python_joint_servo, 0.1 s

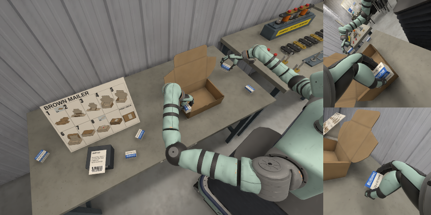R joints 28 51 0 88 101 -69 9, 574 -339 124, 14 43 -89, 92 28 28, 51, tips 13 8 105, 18 71 105, 3 71 105. L joints 67 43 -45 81 131 -99 -30, 517 103 129, -1 1 -100, 25 97 1, 27, tips 13 -19 105, 17 -59 105, 3 -59 105. Torso joints 233. Base. Camera 206 541 896, 43 -36 -83, -66 -75 -2
right.servo_j([0.492, 0.893, -0.001, 1.531, 1.759, -1.198, 0.152])
right.gripper.move(0.051)
right.move_thumb(0.013, 0.008, 0.105)
right.move_index(0.018, 0.071, 0.105)
right.move_middle(0.003, 0.071, 0.105)
left.servo_j([1.169, 0.743, -0.789, 1.412, 2.284, -1.724, -0.517])
left.gripper.move(0.027)
left.move_thumb(0.013, -0.019, 0.105)
left.move_index(0.017, -0.059, 0.105)
left.move_middle(0.003, -0.059, 0.105)
torso.move(0.233)
base.move(0.000, 0.000, 0.000)

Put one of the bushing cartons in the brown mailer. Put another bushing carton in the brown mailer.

right.servo_j([0.539, 0.894, -0.045, 1.535, 1.969, -1.365, 0.029])
right.gripper.move(0.036)
right.move_thumb(0.015, 0.035, 0.100)
right.move_index(0.017, 0.054, 0.103)
right.move_middle(0.004, 0.061, 0.103)
left.servo_j([1.230, 0.623, -0.820, 1.347, 2.214, -1.673, -0.480])
left.gripper.move(0.012)
left.move_thumb(0.015, -0.045, 0.095)
left.move_index(0.017, -0.040, 0.099)
left.move_middle(0.004, -0.049, 0.102)
